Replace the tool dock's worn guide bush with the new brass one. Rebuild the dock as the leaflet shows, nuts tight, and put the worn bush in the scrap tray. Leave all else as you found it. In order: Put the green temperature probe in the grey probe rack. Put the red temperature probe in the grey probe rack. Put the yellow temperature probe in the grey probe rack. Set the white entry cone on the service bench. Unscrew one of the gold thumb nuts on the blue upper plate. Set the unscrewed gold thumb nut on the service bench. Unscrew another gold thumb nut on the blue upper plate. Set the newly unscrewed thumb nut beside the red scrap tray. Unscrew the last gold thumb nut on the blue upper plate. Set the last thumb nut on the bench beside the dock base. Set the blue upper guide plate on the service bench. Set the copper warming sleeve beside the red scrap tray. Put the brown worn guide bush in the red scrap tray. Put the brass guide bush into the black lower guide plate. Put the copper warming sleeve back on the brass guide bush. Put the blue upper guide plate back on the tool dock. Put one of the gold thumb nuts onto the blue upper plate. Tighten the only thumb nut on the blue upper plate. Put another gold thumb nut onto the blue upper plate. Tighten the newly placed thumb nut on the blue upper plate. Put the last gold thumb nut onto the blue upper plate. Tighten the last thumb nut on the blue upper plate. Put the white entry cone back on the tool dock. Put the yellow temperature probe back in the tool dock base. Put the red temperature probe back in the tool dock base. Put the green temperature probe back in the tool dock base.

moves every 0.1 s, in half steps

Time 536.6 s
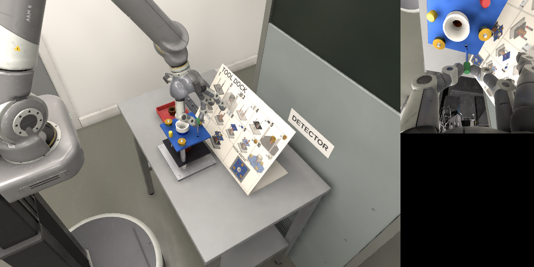C549 R494682427526595480570496571008t500482675i530599675m500514677r470594676e418540416

R500502500500500503500
R500506500500500506500
R500504500
hold
hold
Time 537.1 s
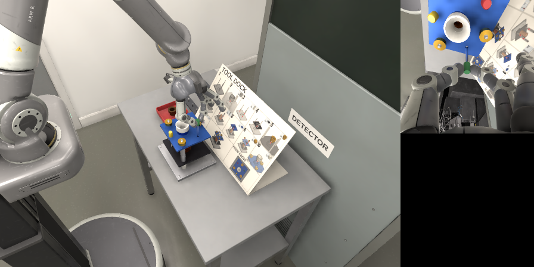C549 R494682427523595480570498571008t500482675i530599675m500514677r470594676e420540416

R500500500
R501502501
R501504501
R500504500
R500504500
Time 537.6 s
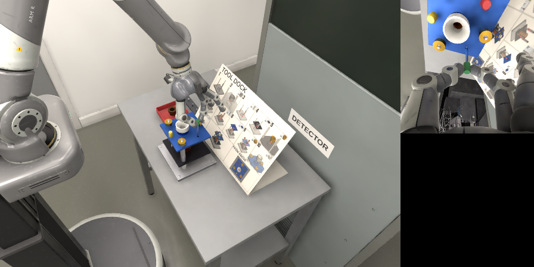C549 R494683428523595480571498571008t500482675i530599675m500514677r470594676e420541416

R500506500
R500506500
R499506499
hold
R500506500499500501500
